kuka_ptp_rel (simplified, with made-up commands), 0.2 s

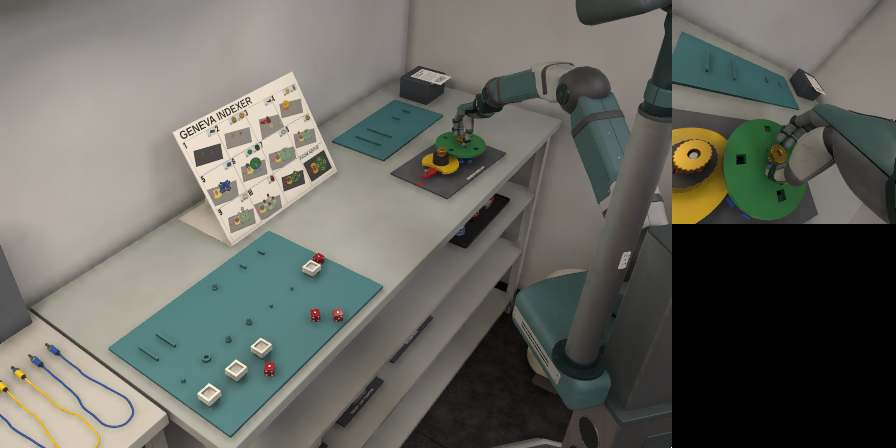R joints -2 48 72 18 6, 791 43 68, 7 6 -100, 100 -5 7, 37, tips 15 21 124, 24 73 126, 6 73 125. Torso joints 592. Base. Camera -691 740 960, 78 -17 -60, -22 -98 -1

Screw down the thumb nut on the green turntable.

PTP_REL {A1 -0.35, A2 0.31, A3 -0.79, A4 0.54, A5 -7.44}
